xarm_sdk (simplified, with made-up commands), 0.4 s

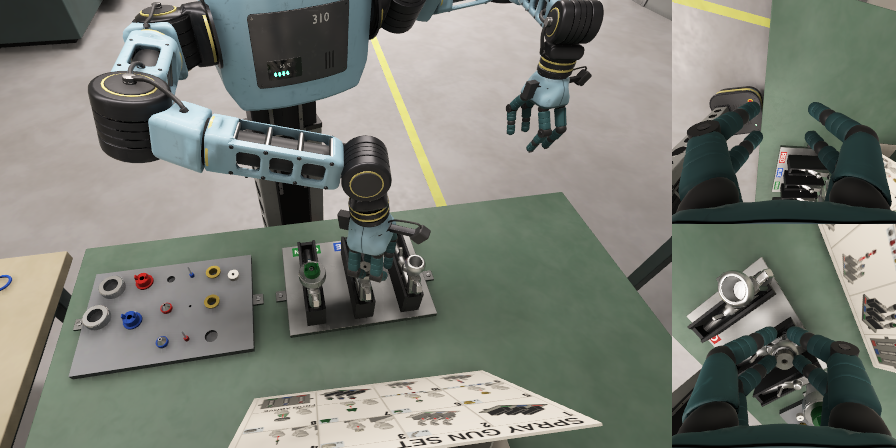R 509 -20 146, 11 10 -99, 69 -72 0, 9, tips 19 -15 129, 19 11 129, -19 18 130, -19 -16 131. L 380 401 216, 9 -1 -100, 99 -9 9, 49, tips 19 33 131, 19 -33 131, -19 -33 131, -19 33 131. Base. Camera 830 -237 715, -59 26 -77, 40 92 1
right.set_servo_cartesian([509.1, -19.5, 145.7, -180.0, -8.6, 43.7])
right.set_gripper_position(70)
right.move_thumb(18.6, -14.6, 129.3)
right.move_index(18.6, 10.7, 128.8)
right.move_middle(-18.6, 17.5, 130.3)
right.move_ring(-18.6, -16.4, 130.5)
left.set_servo_cartesian([380.5, 400.6, 215.7, 174.9, 0.3, 84.7])
left.set_gripper_position(375)
left.move_thumb(18.5, 32.8, 130.8)
left.move_index(18.6, -32.7, 130.9)
left.move_middle(-18.6, -32.6, 130.8)
left.move_ring(-18.6, 32.7, 131.2)
base.move(0.0, 0.0, 0.0)

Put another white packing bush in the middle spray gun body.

right.set_servo_cartesian([509.0, -19.5, 145.3, -180.0, -8.7, 43.7])
right.set_gripper_position(197)
right.move_thumb(18.6, -23.7, 130.3)
right.move_index(18.6, 22.8, 130.8)
right.move_middle(-18.6, 22.5, 130.3)
right.move_ring(-18.6, -22.4, 130.5)
left.set_servo_cartesian([380.5, 400.8, 215.6, 174.9, 0.3, 84.7])
left.set_gripper_position(376)
left.move_thumb(18.5, 33.4, 130.9)
left.move_index(18.6, -33.7, 131.0)
left.move_middle(-18.6, -33.4, 130.8)
left.move_ring(-18.6, 32.8, 131.2)
base.move(-0.1, 0.0, 0.0)
